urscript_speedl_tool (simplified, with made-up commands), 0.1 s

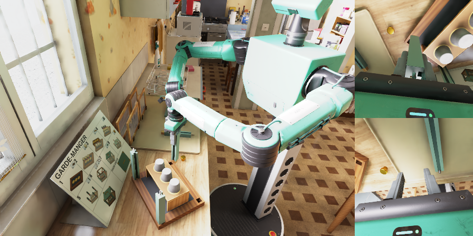R 35 715 993, 17 96 -22, 24 17 95, 40. L 15 635 762, 0 100 1, -51 1 -86, 26. Base. Camera 837, 2 56 83, 100 -4 0

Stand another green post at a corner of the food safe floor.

right: speedl(in_tool([0.002, 0.124, 0.005, -0.48, 0.49, -0.35]), a=5)
right: rq_move(161)
left: speedl(in_tool([-0.037, -0.025, 0.023, 0.00, 0.00, -1.71]), a=5)
left: rq_move(254)
set_base([0.000, 0.000, 0.00])
